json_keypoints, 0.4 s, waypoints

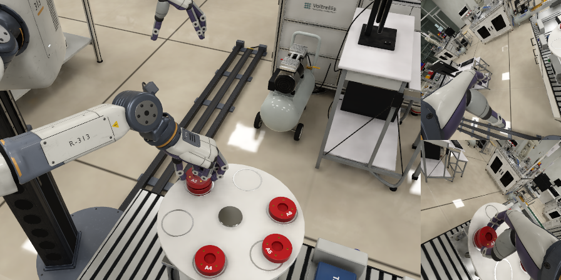R 473 -381 1136, 0 0 -100, 100 0 0, 49, tips 15 13 124, 24 78 125, 6 77 125, -10 42 56, -22 42 51. L 449 -52 1288, 0 0 -100, -100 0 0, 96, tips 15 12 123, 21 -106 124, 4 -106 125, -13 -107 122, -28 -104 102. Base. Camera 451 -916 1746, 6 72 -69, 100 -9 0
{"right": {"points": [473.4, -381.3, 1255.8, 438.8, -381.4, 1135.8, 507.9, -381.3, 1135.8], "thumb": [15.1, 13.5, 124.1], "index": [23.7, 77.6, 125.2], "middle": [5.8, 77.5, 125.0], "ring": [-10.1, 42.4, 55.8], "little": [-22.1, 42.2, 50.9]}, "left": {"points": [448.7, -51.6, 1408.5, 390.6, -51.8, 1288.5, 506.6, -51.6, 1288.5], "thumb": [15.0, 12.0, 123.1], "index": [21.1, -105.6, 124.2], "middle": [4.0, -106.2, 125.3], "ring": [-12.6, -106.9, 121.5], "little": [-28.2, -104.4, 102.2]}, "base": [0.0, 0.0, 0.000]}

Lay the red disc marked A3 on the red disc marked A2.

{"right": {"points": [473.0, -380.2, 1250.4, 445.9, -380.3, 1130.4, 500.1, -380.3, 1130.4], "thumb": [16.0, 27.9, 122.2], "index": [22.8, 69.6, 124.2], "middle": [5.9, 70.0, 123.3], "ring": [-10.6, 42.0, 56.4], "little": [-21.8, 42.2, 50.8]}, "left": {"points": [448.6, -51.5, 1408.5, 390.5, -51.8, 1288.6, 506.5, -51.5, 1288.5]}, "base": [0.1, 0.1, 0.000]}
